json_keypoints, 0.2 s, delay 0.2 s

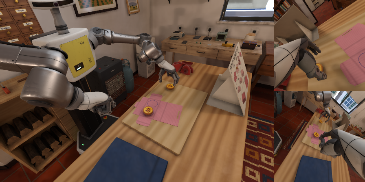R 537 -333 217, 0 0 -100, 34 94 0, 0, tips 27 86 102, 31 118 131, 5 44 71, -11 41 63. L 674 148 98, 0 0 -100, -100 0 0, 77, tips 11 -4 134, 26 -98 136, 7 -98 135, -11 -43 71. Base. Camera 824 -561 581, -38 70 -61, 90 42 -8
{"right": {"points": [537.5, -333.3, 337.5, 534.0, -342.7, 217.5, 540.7, -323.9, 217.5], "thumb": [27.2, 85.6, 102.1], "index": [31.1, 118.4, 130.8], "middle": [5.4, 43.8, 70.6], "ring": [-10.7, 40.6, 63.0]}, "left": {"points": [674.1, 147.8, 217.9, 625.3, 147.7, 97.9, 722.6, 147.6, 97.8], "thumb": [10.9, -4.1, 134.3], "index": [25.7, -97.7, 135.6], "middle": [7.1, -97.5, 135.4], "ring": [-10.8, -43.4, 70.9]}, "base": [0.0, 0.0, 0.000]}

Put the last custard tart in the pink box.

{"right": {"points": [537.7, -333.2, 337.3, 534.1, -342.6, 217.3, 540.9, -323.8, 217.2], "thumb": [27.6, 85.3, 102.4], "index": [31.1, 118.3, 130.8], "middle": [5.6, 43.6, 69.4], "ring": [-10.6, 40.6, 63.3]}, "left": {"points": [688.3, 206.4, 196.4, 639.7, 206.4, 76.4, 736.9, 206.6, 76.4], "thumb": [11.2, -4.0, 134.3], "index": [25.7, -97.9, 135.6], "middle": [7.1, -97.7, 135.4], "ring": [-10.9, -43.7, 70.3]}, "base": [-0.1, -0.2, 0.000]}
